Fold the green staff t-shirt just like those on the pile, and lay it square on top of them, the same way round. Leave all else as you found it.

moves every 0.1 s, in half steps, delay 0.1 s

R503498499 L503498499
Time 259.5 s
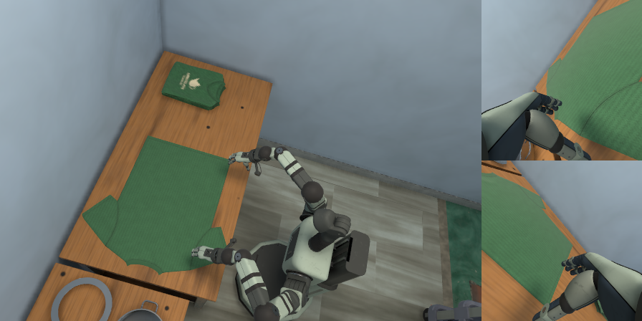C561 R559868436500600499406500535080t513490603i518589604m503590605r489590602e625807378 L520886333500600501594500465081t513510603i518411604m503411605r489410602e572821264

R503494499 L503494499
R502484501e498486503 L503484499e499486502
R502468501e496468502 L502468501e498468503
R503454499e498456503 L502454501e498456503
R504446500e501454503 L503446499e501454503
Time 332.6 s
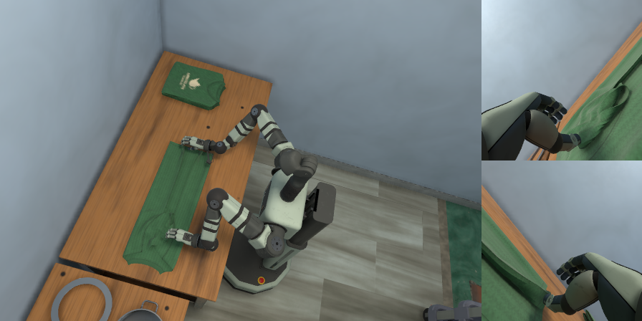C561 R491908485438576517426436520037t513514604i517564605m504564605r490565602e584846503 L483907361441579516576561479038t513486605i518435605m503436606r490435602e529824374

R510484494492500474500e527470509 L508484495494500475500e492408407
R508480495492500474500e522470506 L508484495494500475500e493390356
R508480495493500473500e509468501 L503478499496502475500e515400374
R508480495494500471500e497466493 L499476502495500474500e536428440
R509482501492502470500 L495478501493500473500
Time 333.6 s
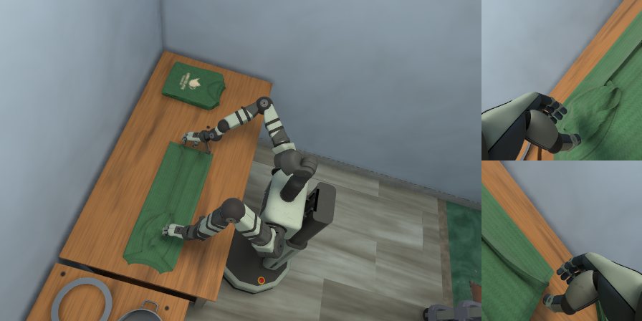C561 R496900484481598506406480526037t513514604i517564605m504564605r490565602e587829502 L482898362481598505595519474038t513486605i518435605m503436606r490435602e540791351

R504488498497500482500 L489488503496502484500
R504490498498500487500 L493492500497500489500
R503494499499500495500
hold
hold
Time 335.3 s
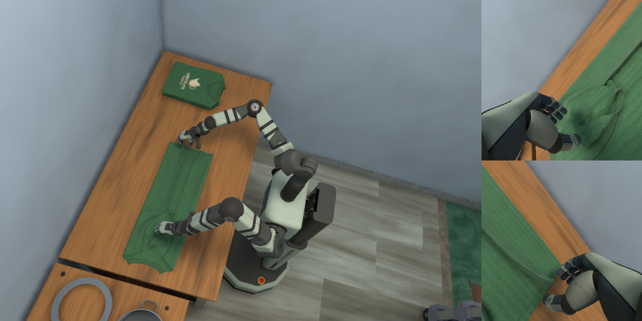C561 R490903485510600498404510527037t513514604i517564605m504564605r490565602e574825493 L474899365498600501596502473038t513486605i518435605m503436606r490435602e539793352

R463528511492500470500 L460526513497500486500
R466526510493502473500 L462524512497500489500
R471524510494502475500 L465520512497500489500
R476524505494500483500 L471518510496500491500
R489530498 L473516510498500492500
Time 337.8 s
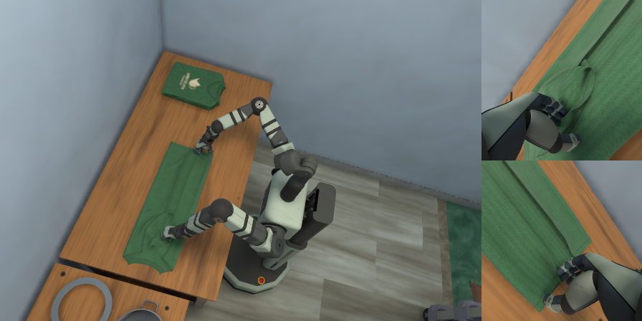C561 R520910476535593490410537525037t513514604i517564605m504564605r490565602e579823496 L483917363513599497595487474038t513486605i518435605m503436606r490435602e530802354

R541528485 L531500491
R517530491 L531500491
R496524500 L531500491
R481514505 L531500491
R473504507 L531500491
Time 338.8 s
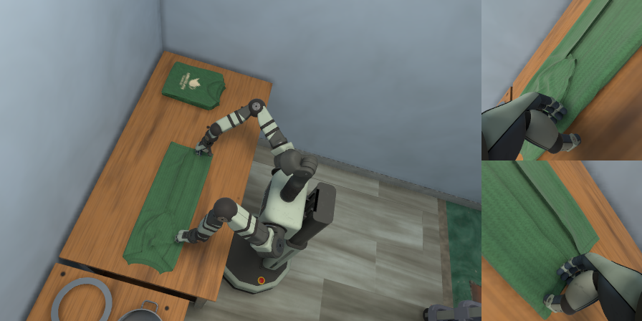C561 R517917477536593490411537525037t513514604i517564605m504564605r490565602e577826496 L499917359513599496595487474038t513486605i518435605m503436606r490435602e533798354

R469498509 L531496491
R468498507 L531490491
R470494508 L528478491
R473482507501500505500 L526462495
R476466505503500511500 L522448499
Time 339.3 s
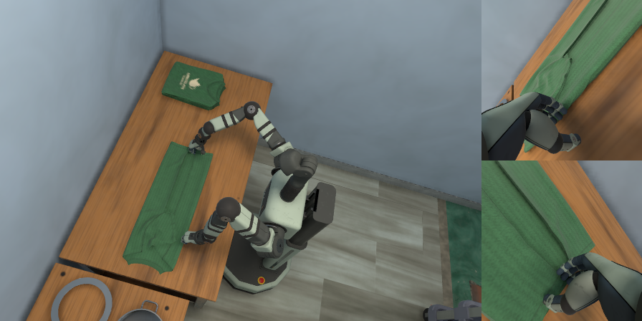C561 R508916480536593490411537525037t513514604i517564605m504564605r490565602e571828492 L507914357513599496595487474038t513486605i518435605m503436606r490435602e536795353

R478446506504500516500 L518436506e564452501
R481434505506500517500 L512432512e570454504
R484430504506500517500 L507434516501500498500e570460504
R487444502505500515500 L502450513
R494470499502500508500 L499476506
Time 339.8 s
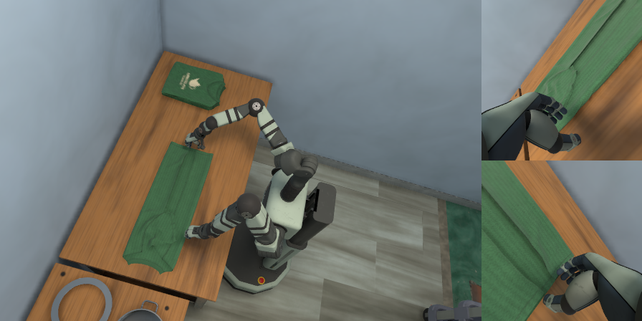C561 R502902481522597494406523526037t513514604i517564605m504564605r490565602e575822493 L510897359513599497595486473038t513486605i518435605m503436606r490435602e553783353

hold
hold
hold
L504498498 B500499501
B499495503
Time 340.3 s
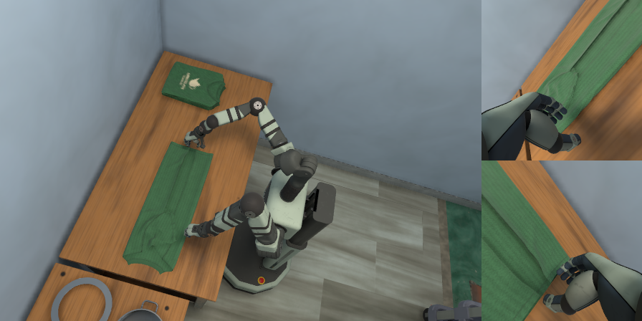C561 R501900481520598494406521526037t513514604i517564605m504564605r490565602e576821493 L509896360514599496595486473038t513486605i518435605m503436606r490435602e556781353

B499488508
B498481512
B498474517
B498468521
B497462525
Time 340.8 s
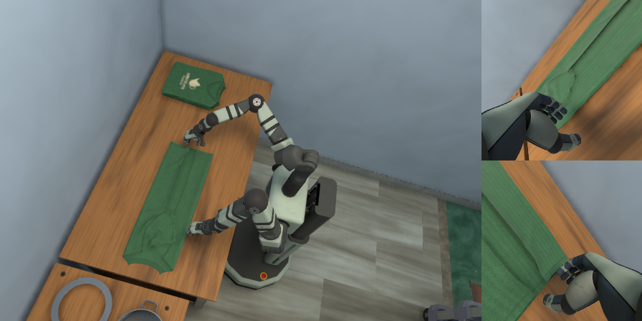C561 R500899485520598495405521523037t513514604i517564605m504564605r490565602e575821498 L514896364514599497596486477038t513486605i518435605m503436606r490435602e560781358

B497457528
B497452532
B497447535
B496442538
B496439540
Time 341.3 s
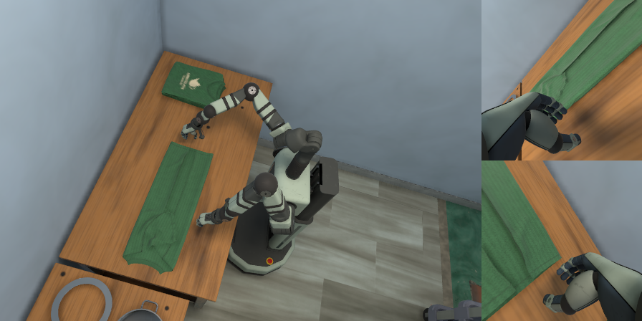C561 R497900494521598498403521512037t513514604i517564605m504564605r490565602e570821516 L524896376514599499598486488038t513486605i518435605m503436606r490435602e570781374

B496436542
B496434543
B496432544
B496432545
B497431546
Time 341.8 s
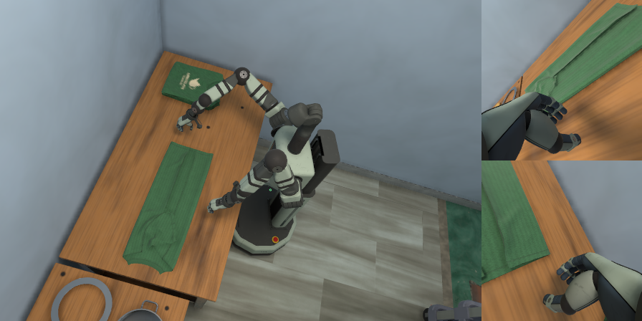C561 R490900507521598501402521496037t513514604i517564605m504564605r490565602e559821539 L536896395514599501599486504038t513486605i518435605m503436606r490435602e581781399

B497431546
B496433544
B496435542
B496437542
B496439540
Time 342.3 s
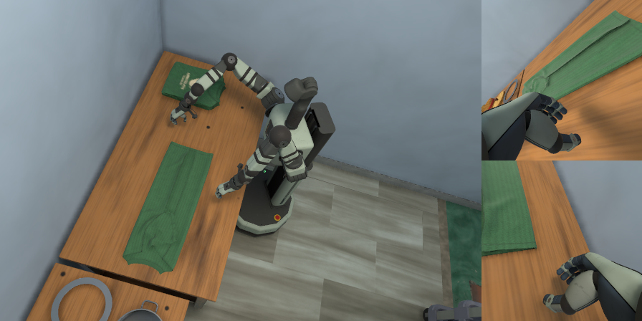C561 R481900519521598504404521480037t513514604i517564605m504564605r490565602e544821562 L544896415514599503597486520038t513486605i518435605m503436606r490435602e588781427

B497444537
B497447534
B497453531
B497458528
B497464524
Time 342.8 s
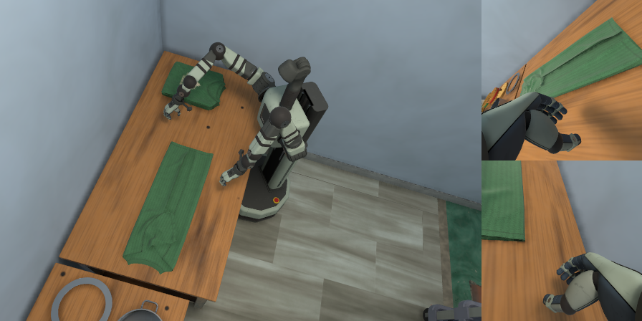C561 R472900527520598507408521468037t513514604i517564605m504564605r490565602e529821578 L549896432513599505594486533038t513486605i518435605m503436606r490435602e591781451

B497470520
B498476516
B499483512
B499490507
hold
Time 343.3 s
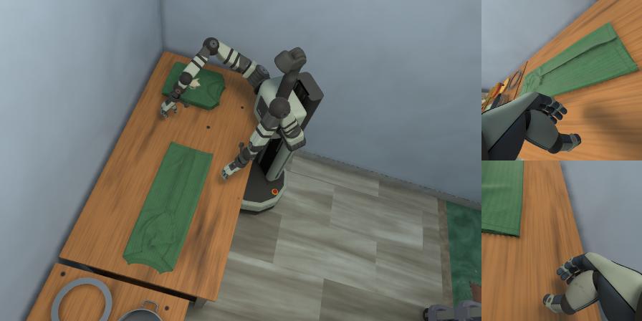C561 R468900531519598508410521462037t513514604i517564605m504564605r490565602e520821585 L550896441513599506591486538038t513486605i518435605m503436606r490435602e591781463

hold
hold
hold
hold
hold
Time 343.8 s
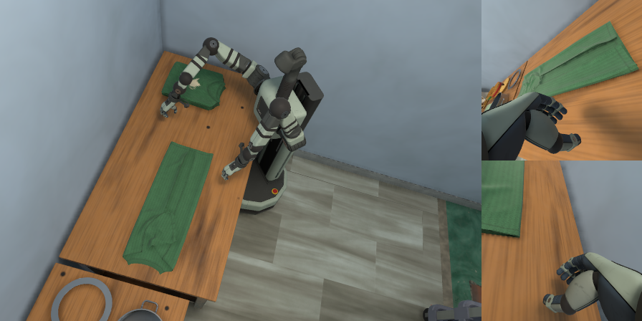C561 R468900530519598508410521462037t513514604i517564605m504564605r490565602e520821586 L550896440513599506591486538038t513486605i518435605m503436606r490435602e591781464

R503498499 L503500499e513496463
Le525494431
L504500498e527498419
Le525504422
Le523512423
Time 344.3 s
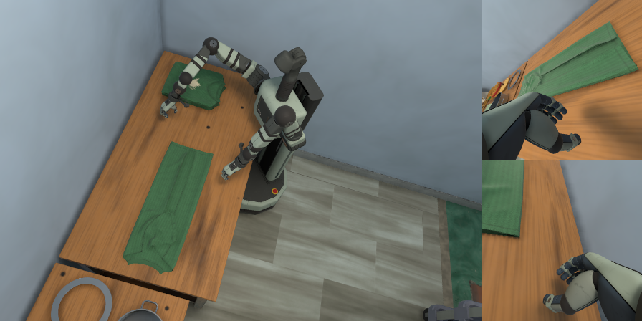C561 R468899530519598508410521462037t513514604i517564605m504564605r490565602e520821586 L550896440512599506591486539038t513486605i518435605m503436606r490435602e596780453

L502500501e521518422
Le518524422
Le516530426
L503500499500502500500e516534430
R504498493499496502500t500501500r500498500 L499502506500500500500t500496500i500501500m500501500r500502500e500534449
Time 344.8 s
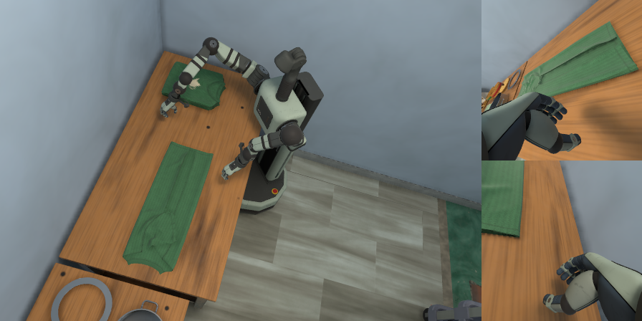C561 R468900530519598508410521462037t513514604i517564605m504564605r490565602e520821586 L550896440512599506591486539038t513486605i518435605m503436606r490435602e602785433

R507500484499490502500t500509499i500496499m500497499 L490502517499494502500t500492499i500504500m500502500e478520487
R511502474496484502500t500501500i500499500m500498500 L481504528497490501500t500498500i500502500r500501500e455506525
R512504468495480504500t500505500i500497500m500498500r500499500 L475506534496488502500i500501500r500501500
R513504463495476504500t500498501i500500501 L472508539496486502500
R516506458495474504500 L470508543497484505500
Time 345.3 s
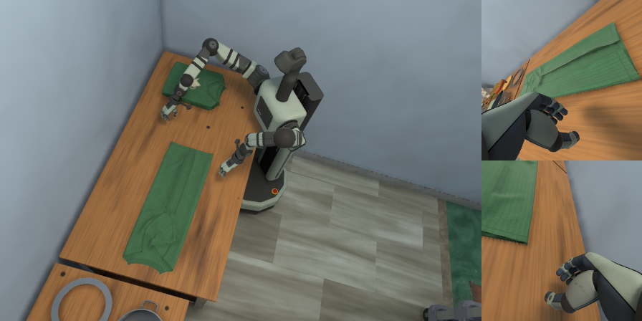C561 R470900524516598508415518451030t513519604i517562605m504562605r490563602e519821585 L546897446511599505588488545033t513483605i518438605m503438605r490437602e596789431

R518508455495472504500 L467512543497482505500
R518510450494472506500t500499500 L465516547497482505500
R518514450492470505500 L464518548497482505500
R519518448492468505500 L462520552497482505500
R518520450494470506500 L463524550497480505500
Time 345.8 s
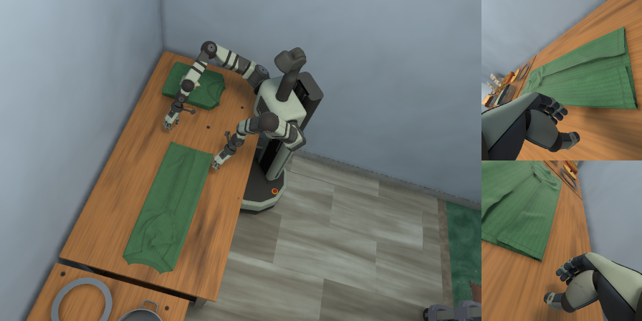C561 R474904512510599507430511429032t512517605i517562606m504562605r490563602e518823582 L536901459506600504580493559033t513483605i518438605m503438605r490437602e580791451

R518522450494470506500 L464528548495480504500
R518524450494470506500 L465530547495482504500e453548551
R517526452492472505500 L465530547497484505500e451558527
R516526454492474505500 L468530542497484505500e453562516
R516526458495476504500 L470530538498486503500e459562518
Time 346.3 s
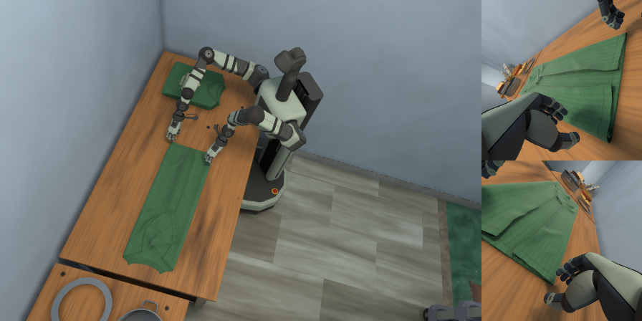C561 R478910499503600503451504413032t512517605i517562606m504562605r490563602e515827576 L526909472502600502569497572033t513483605i518438605m503438605r490437602e568802466

R514522464495478504500 L474528536498488503500e466558517
R511518469495482504500 L480524530498488503500e472554516
R511512478498488503500 L487516522498492503500e480540509
R506506490499494502500
R504500498500498500500
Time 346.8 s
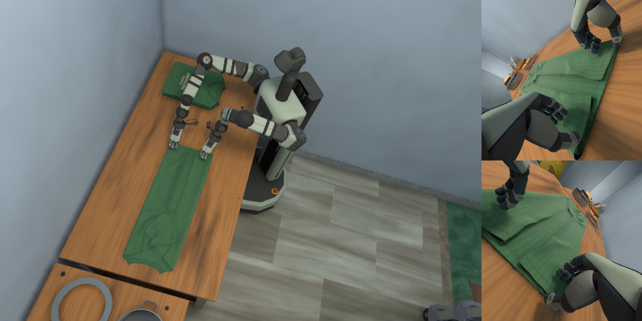C561 R480915491500600500466500406032t512517605i517562606m504562605r490563602e513832570 L520916480500600500561500579033t513483605i518438605m503438605r490437602e560815470

hold
hold
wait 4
R503502499 L503500499
R503508499 L503508502
R503516499 L504514505
